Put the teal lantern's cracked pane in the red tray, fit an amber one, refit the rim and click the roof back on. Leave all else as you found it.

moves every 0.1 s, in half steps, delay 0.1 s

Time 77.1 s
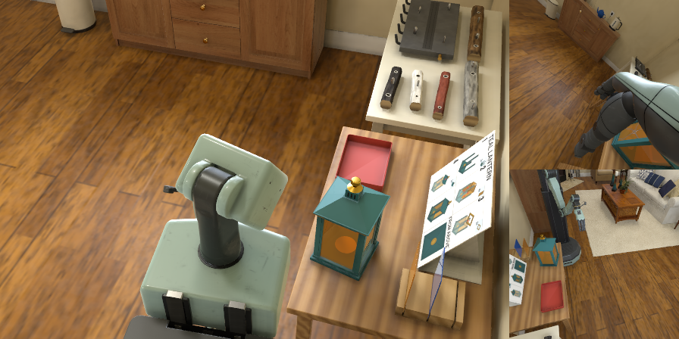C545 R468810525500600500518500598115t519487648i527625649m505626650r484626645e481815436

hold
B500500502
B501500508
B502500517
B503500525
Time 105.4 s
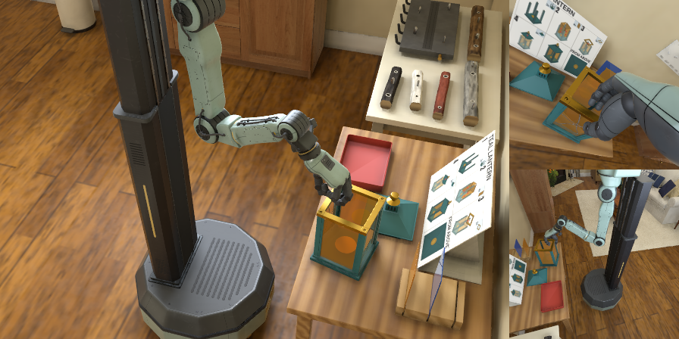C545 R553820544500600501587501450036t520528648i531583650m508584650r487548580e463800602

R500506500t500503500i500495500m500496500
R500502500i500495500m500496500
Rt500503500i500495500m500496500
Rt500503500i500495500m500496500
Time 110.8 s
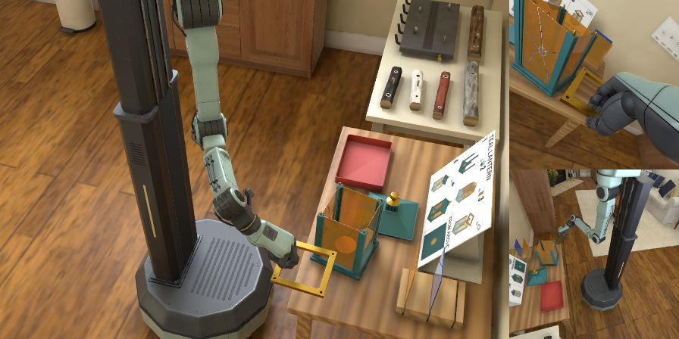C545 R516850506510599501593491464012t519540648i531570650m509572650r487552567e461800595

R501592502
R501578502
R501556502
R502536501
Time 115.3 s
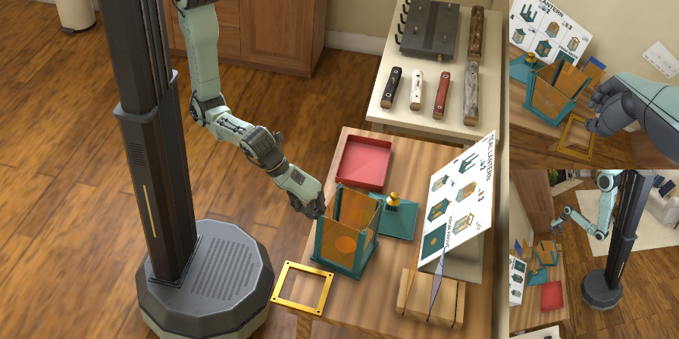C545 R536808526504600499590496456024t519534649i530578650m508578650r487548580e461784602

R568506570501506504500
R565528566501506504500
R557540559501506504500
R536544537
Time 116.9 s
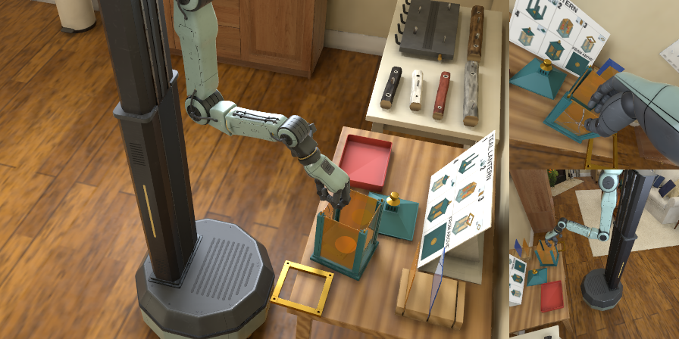C545 R553826545500600500587500451022t520536649i530578650m508576650r487548580e457784607

R498516501t500506500i500495500m500495500
R500508500t500505500i500494500m500495500
Rt500505500i500493500m500495500
R500502500t500505500i500494500m500494500
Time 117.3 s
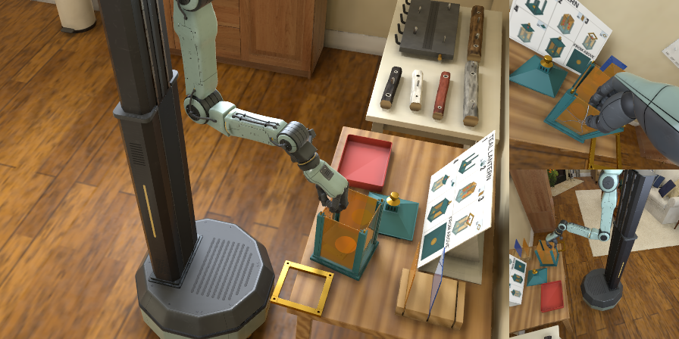C545 R553830545500600500587500451008t520543649i531571651m508570650r487548580e457784607

R500502500t500505500i500493500m500494500
R500502500i500495499m500497499
Rt500506497m500498498r500500499
Rt501512495i499495497m500496497r500500496
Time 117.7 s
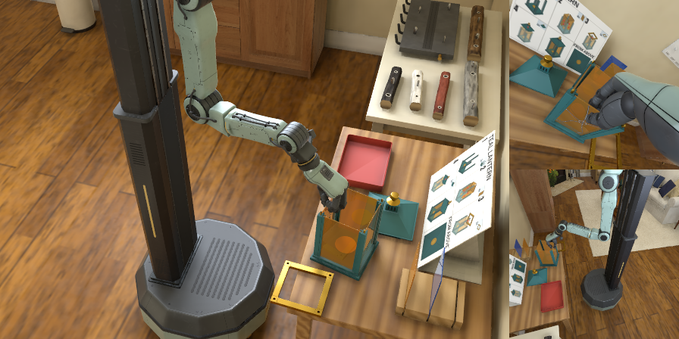C545 R553830544500600500587500451000t520546650i531565651m508565651r487548580e457784607

Rt501516494i498493497m499494497
Rt501515495m499494497r500500496
Rm499493497r500500497
R500498500t502514495r500500497
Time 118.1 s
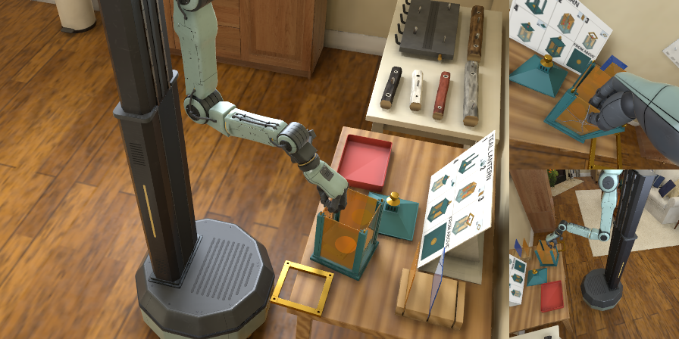C545 R553830545500600500587500451000t519548648i531565650m508565650r487548575e456784607

R500496500r500501497
R500482500
R500466500r500501497
R500446500
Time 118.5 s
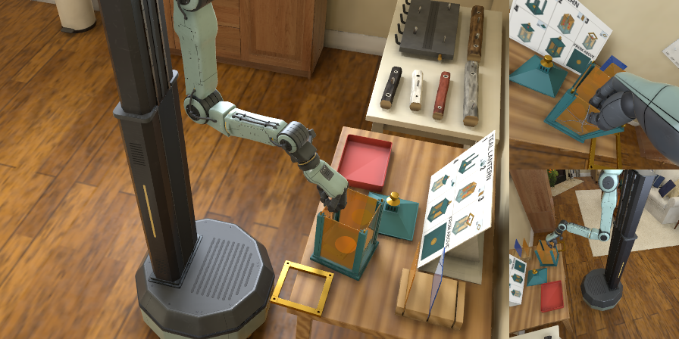C545 R553828545500600500587500451000t520548648i530565650m508565650r487549572e457784607

R500430500r500501497
R500418500
R502412499
R500410500r500502499
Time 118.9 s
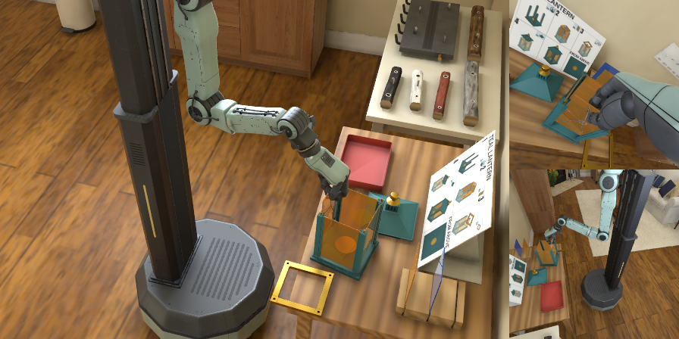C545 R553814545500600500587500451000t520548648i530565650m508565650r487550568e459784605

R499410498
R499410498
R502412499
R502416499
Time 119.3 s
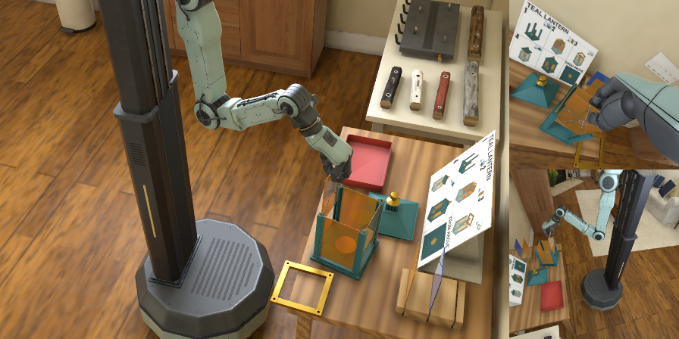C545 R553795545501600500587499451000t520548648i530565650m508565650r487552567e466784599

R500422500
R500440500
R500460500
R500480500
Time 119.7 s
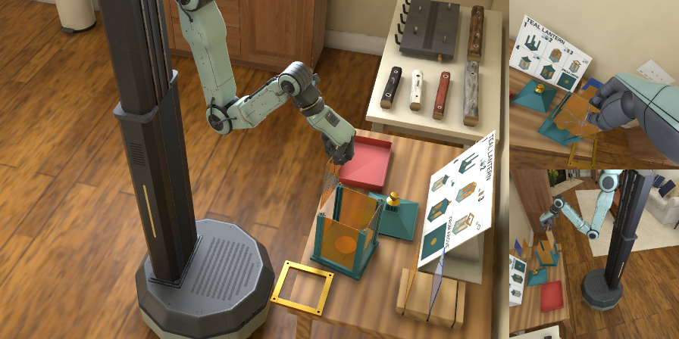C545 R553778545500600500587500451000t520548648i530565650m508565650r487552567e477782591

hold
hold
hold
hold
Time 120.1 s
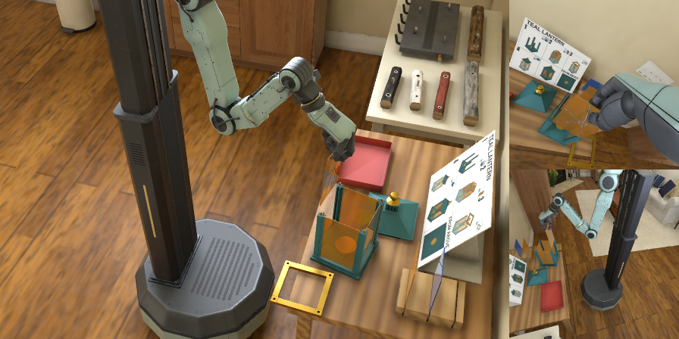C545 R553776545500600500587500451000t520548648i530565650m508565650r487552567e477782591

R499480504500496500500
R496468516500492500500
R492482536499482502500
R486506558499472504500
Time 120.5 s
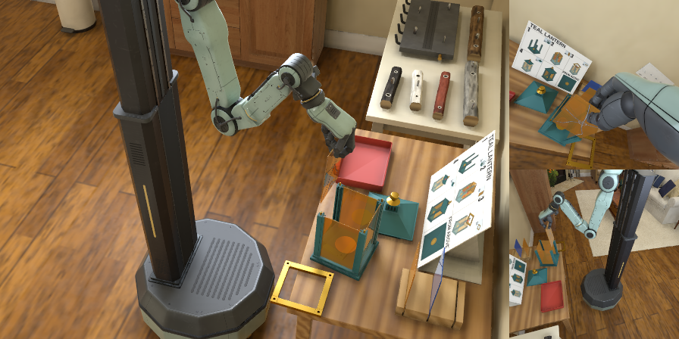C545 R553773546500600500588500453000t520548648i530565650m508565650r487552567e479781589

R483520570500468506500
R481526572498466507500
R483530571497464505500
R483530570499466504500
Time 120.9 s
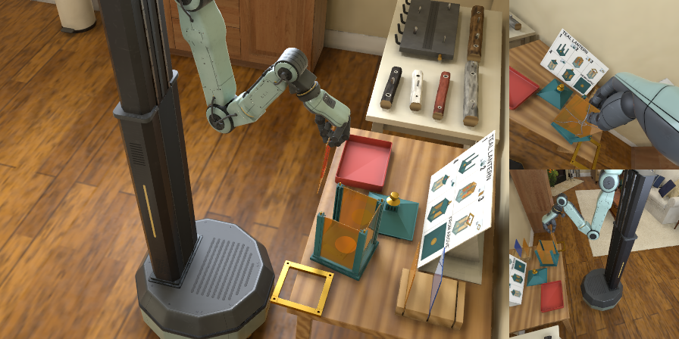C545 R549776560496600497597503475000t520548648i530565650m508565650r487552567e474783595

R485530571500466506500
R487528570500466506500
R492528567500466506500
R498528563499464504500
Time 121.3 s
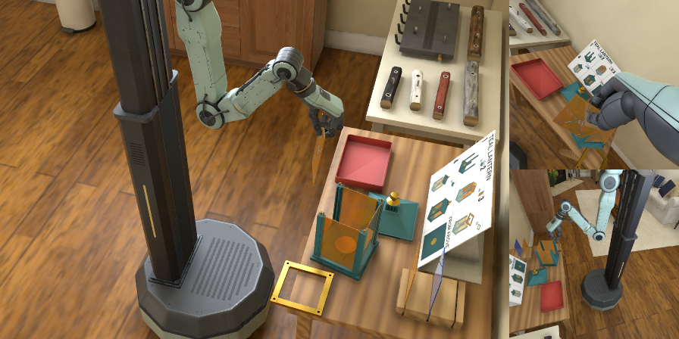C545 R546783576493600494600507501000t520548648i530565650m508565650r487552567e465784601

R505530561499464504500
R510528557500466506500
R516530554500466506500
R523530552499466504500
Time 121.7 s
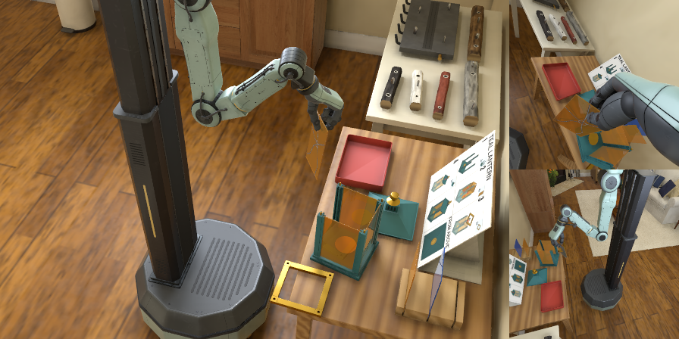C545 R546790589490599490595512527000t520548648i530565650m508565650r487552567e462784604

R531528549499466504500
R536528546499466504500
R543528542499466504500
R550528537499466504500
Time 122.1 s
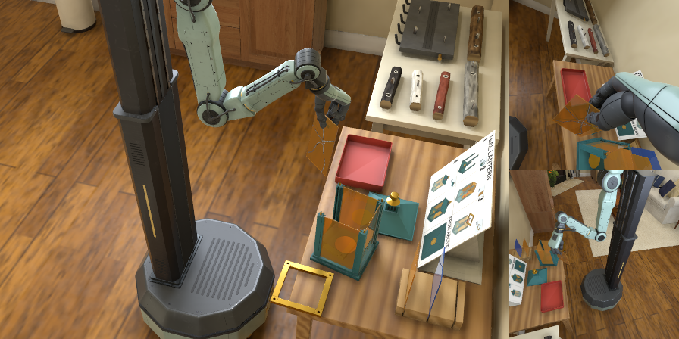C545 R554797601489598485582517554000t520548648i530565650m508565650r487552567e469784603

R556528536501464504500
R562528534501464504500
R565526531499466504500
R567526529499466504500
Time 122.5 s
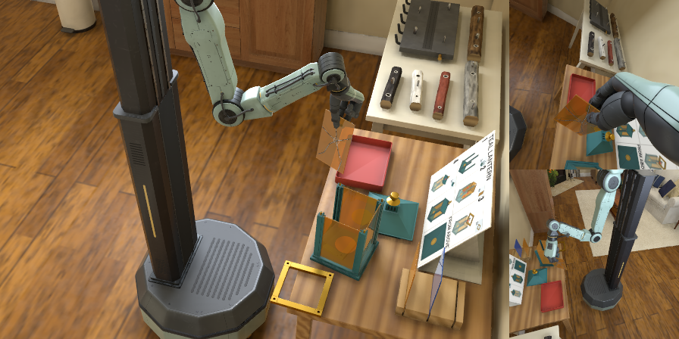C545 R566804609490598481564521574000t520548648i530565650m508565650r487552567e484781602

R567528529499466504500
R567528529499466504500
R562526528499468502500
R557522525499472502500
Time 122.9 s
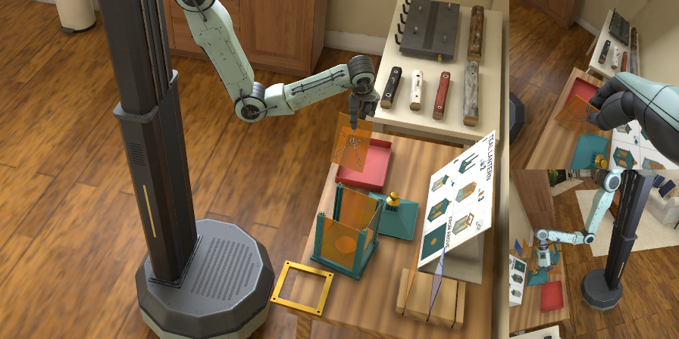C545 R579810614490597478544524586000t520548648i530565650m508565650r487552567e496777603

R543516519499478502500
R529508513500486500500
R512502505
hold
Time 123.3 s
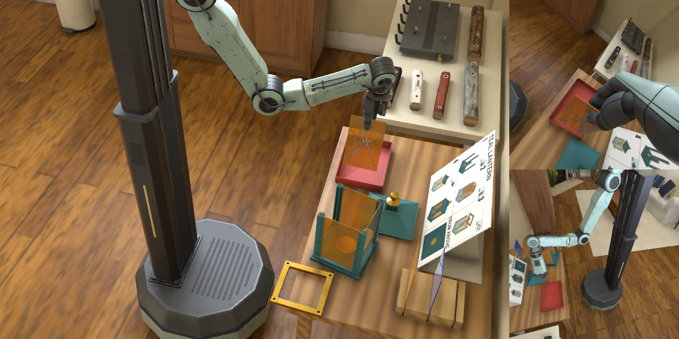C545 R590814619492597475528526593000t520548648i530565650m508565650r487552567e507772604

R500498500
hold
R500500500
R500510500e500512500
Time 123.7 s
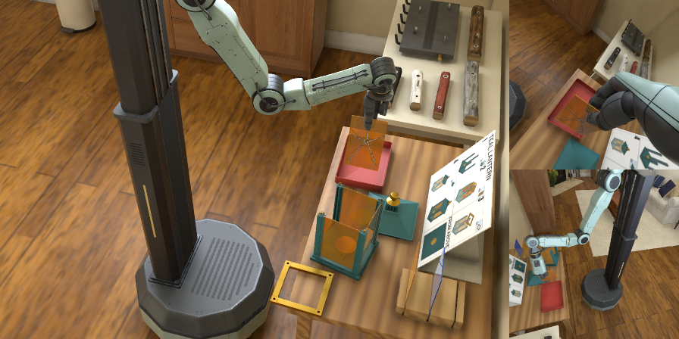C545 R590814619493597476528525593000t520548648i530565650m508565650r487552567e507772604

R500524500e500526500
R499534498e500536500
R500534500e502536499
R500524500e502526501
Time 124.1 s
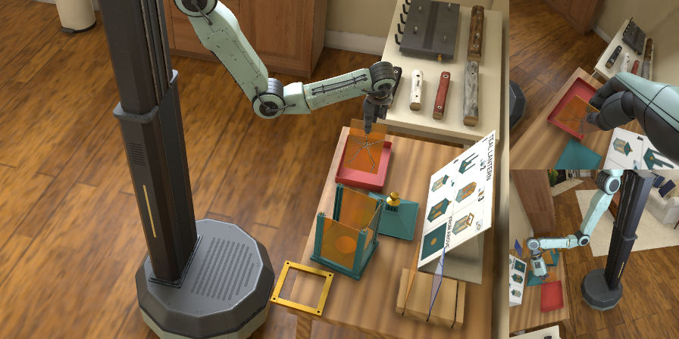C545 R590819618493597476528525593000t520548648i530565650m508565650r487552567e507777604

hold
hold
hold
hold
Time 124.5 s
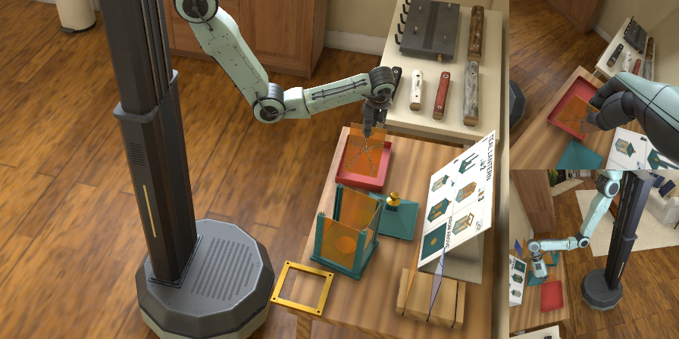C545 R590822618493597476528525593000t520548648i530565650m508565650r487552567e507780604

hold
hold
hold
hold
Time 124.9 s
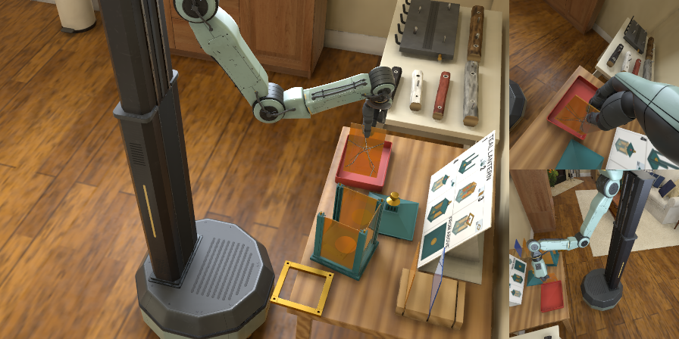C545 R590822618493597476528525593000t520548648i530565650m508565650r487552567e507781604

R501512512492498502500t501513496m500494497
R507530525485498504500t501512496
R510544535481500506500
R512550540478500504500t501511496
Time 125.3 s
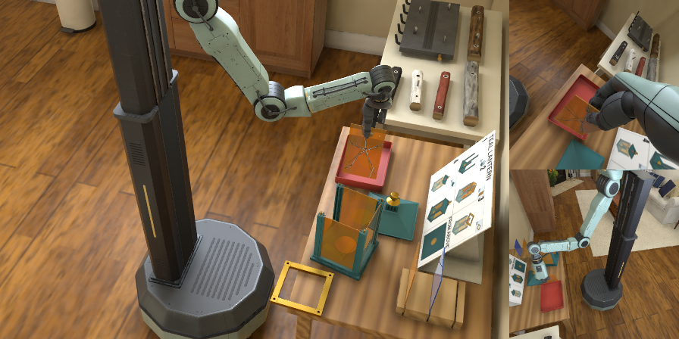C545 R590825621491595470527531591000t520548648i530565650m508565650r487552567e508780606

R511550538480498504500i499494497m499495497
R510546535482500503500
R506544529486500502500i499495498m500495498
R506542529490500503500
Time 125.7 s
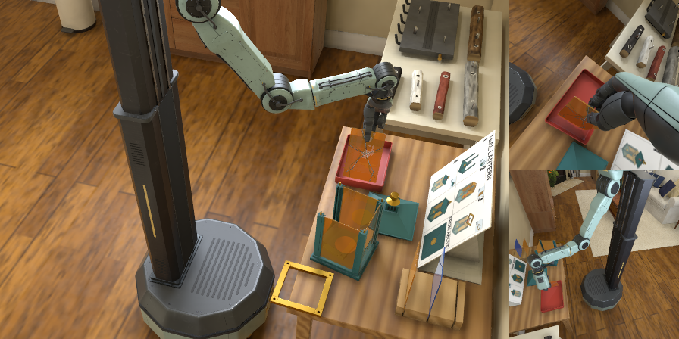C545 R593836628487589456525546585000t520547648i531565650m508565649r487552567e513777613

R508544535494500502500i499494498
R514544542
R513548544
R512550540503500497500
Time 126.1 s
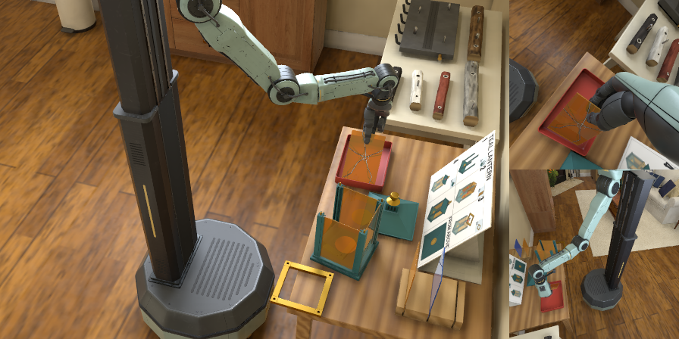C545 R595846636485586451524551582000t520548648i531566650m509566650r487552567e517773618

R508550533507500496500t501509497
R506546527510498497500t500507498i499494498m499495498
R505534517515498496500t500503499i499497499m500498499
R504522507519500494500t500501500i499498500m500501500
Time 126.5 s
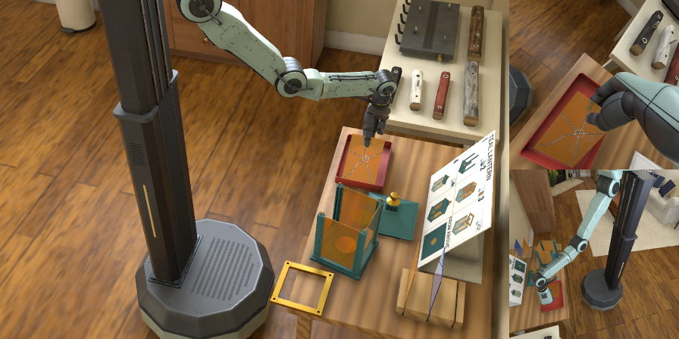C545 R597858644486588454524548584003t520546649i532569651m508566650r487552567e523768622

R500520500521500494500t500502499i499498499
R499522498523500493500t500504499i499496499
R499524496523500493500m500500499
R501524498523500493500t501504499i499495498m500500499
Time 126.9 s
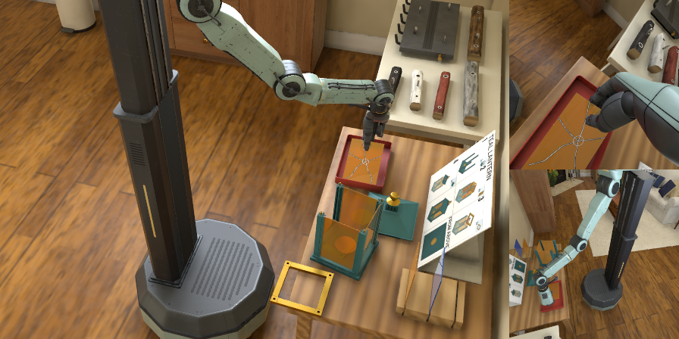C545 R597862645490593465526537589010t519542649i532573652m509568651r487552567e521771619

R499528496525500493500t501501498i499498498m500503498r500500501
R499528496525500493500t501505498i498490496m499498497r500498503
R497526497525500493500t501504498i498491496m499498496r500498504
R498522499523500493500t502505498i497490496r500498506
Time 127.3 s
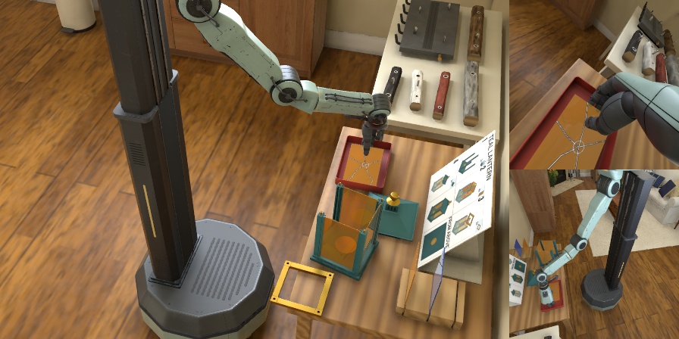C545 R598868646495598481528520594024t518535649i533578652m509578653r487551570e519773614

R498518499519500494500t502503498i497494496m499498496r500499506
R500508500513500496500t500492500i500508500m500506500r500499506
Rt499488501i501514502m500511501r500499505
Rt499487501i501515502m500515502
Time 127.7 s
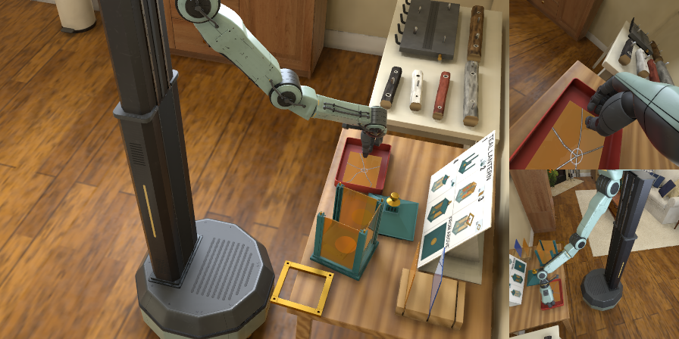C545 R598871646498600492528508596020t520536648i530575648m508576648r487549577e519773611

Rt500489501i500512501m500516501
Rm500513500
R500500500m500509500
hold
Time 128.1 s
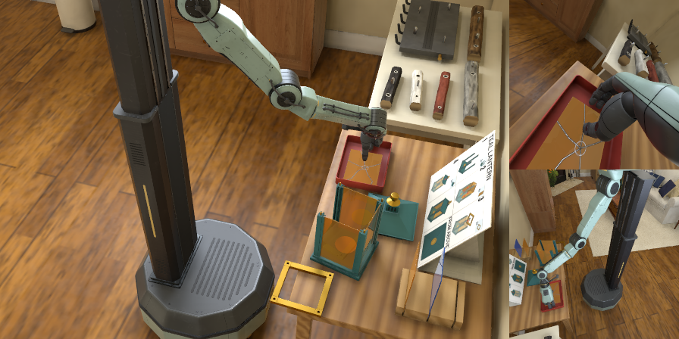C545 R598871646498600493528508596048t519524649i531589650m508593649r487548579e519773611

R501492502m500501501
R501482502m500499501
R501464502m500495500
R501446502m500494500
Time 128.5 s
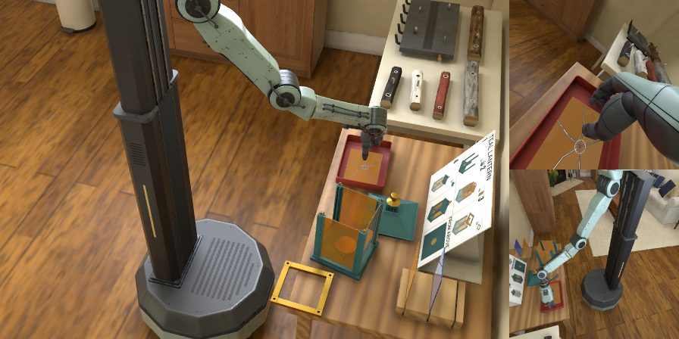C545 R598869646498600493528508596051t520523649i531590650m508596650r487548579e517774611

R500446500
R500458500
R500478500
R500492500
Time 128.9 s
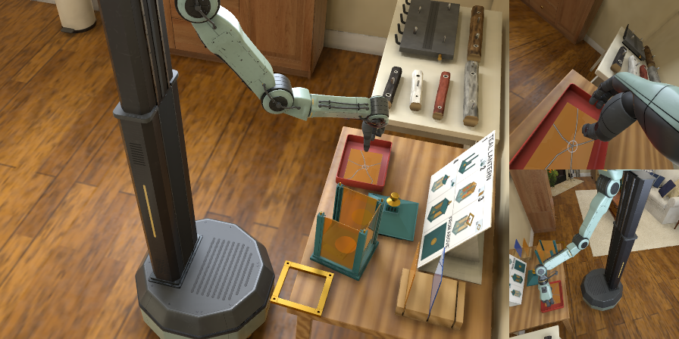C545 R598858647499600493528507596048t520523649i531590650m508590650r487548579e512777611

hold
hold
R505492482500504500500t500503500i500498500m500496500
R512482463502510499500t500507500i500494500m500493500
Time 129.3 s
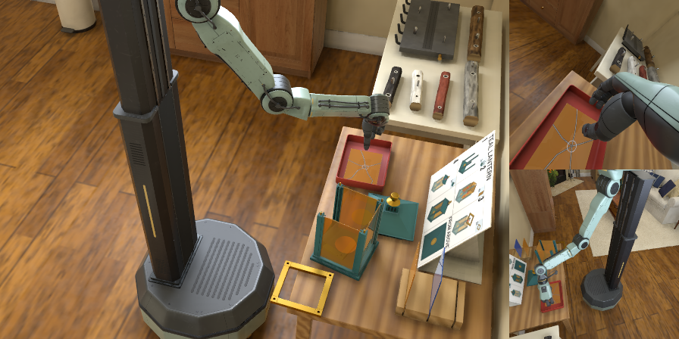C545 R598857647498600493528508596048t520523649i531590650m508590650r487548579e512777611

R518470441502518499500t500509500i500491500m500490500
R523462422500522500500t500505499i500494500m500494499
R527458415500524500500t500504500i500495500m500494500
R529456413499528498500t500501500i501500500m500499500
